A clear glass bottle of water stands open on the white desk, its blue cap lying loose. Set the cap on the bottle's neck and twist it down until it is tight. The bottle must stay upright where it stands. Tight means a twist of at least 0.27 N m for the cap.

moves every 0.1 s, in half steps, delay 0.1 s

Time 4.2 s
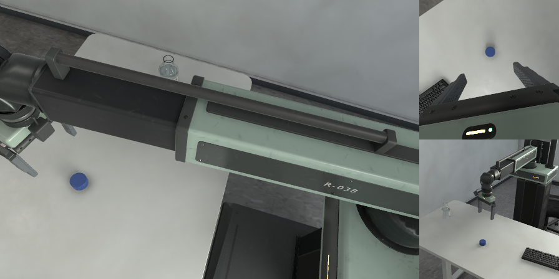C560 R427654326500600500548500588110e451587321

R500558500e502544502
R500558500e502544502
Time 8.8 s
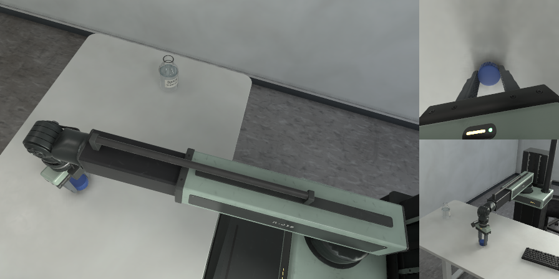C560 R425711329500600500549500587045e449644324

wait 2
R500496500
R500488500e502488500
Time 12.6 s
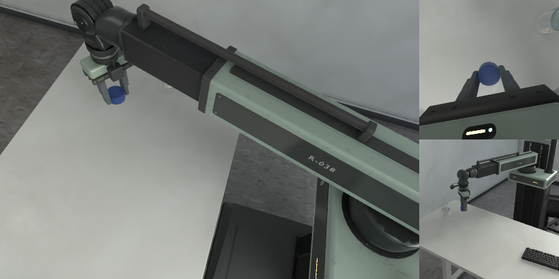C560 R454664380500600500575500566046e474597364

R566498612502522498500
R564500612502522498500
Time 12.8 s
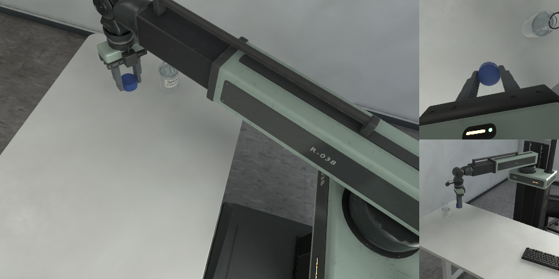C560 R461664392500600499580501560046e480597375

R557500601502520500500
R549500589502516500500
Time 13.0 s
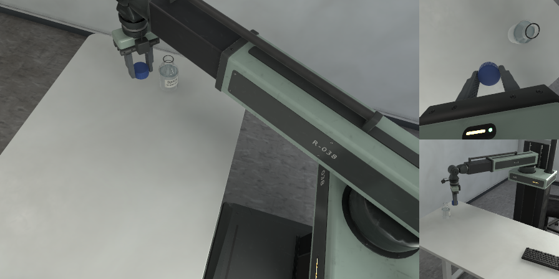C560 R469664406500600499585501552046e488597390

R537498564502512498500
R526500543502508498500
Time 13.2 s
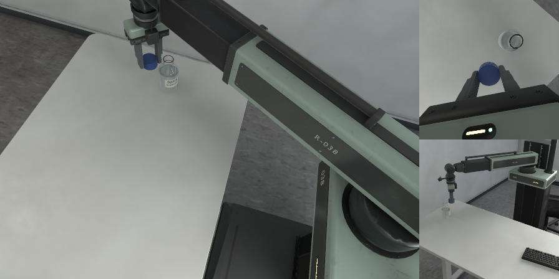C560 R473664413500600499587501549046e490597394

R513500521
R504500506
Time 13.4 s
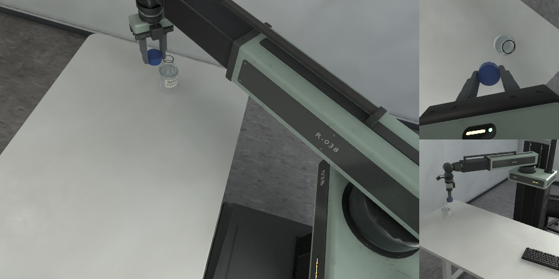C560 R475664417500600500589500546046e492597399

hold
hold
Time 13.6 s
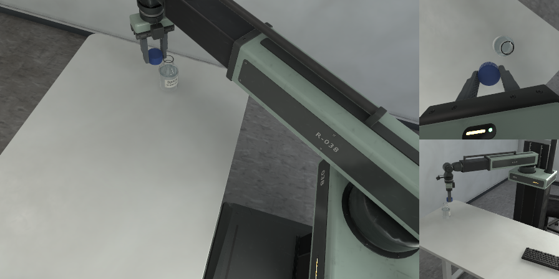C560 R475664417500600500589500547046e492597399

R506498508500502500500
R511498519500504500500
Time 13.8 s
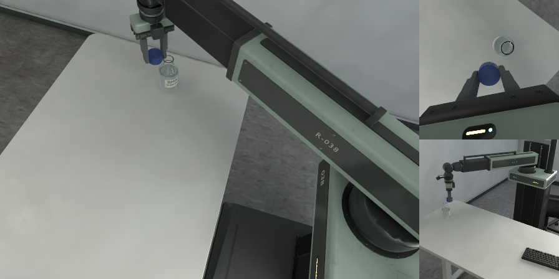C560 R475664417500600500589500546046e492597399

R520500531500506500500
R528500542500508500500
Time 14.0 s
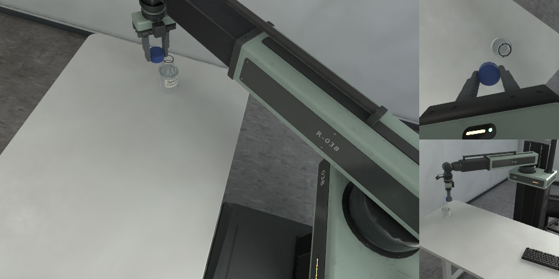C560 R477664421500600500590500544046e494597403

R529500548500508500500
R528500546500508500500
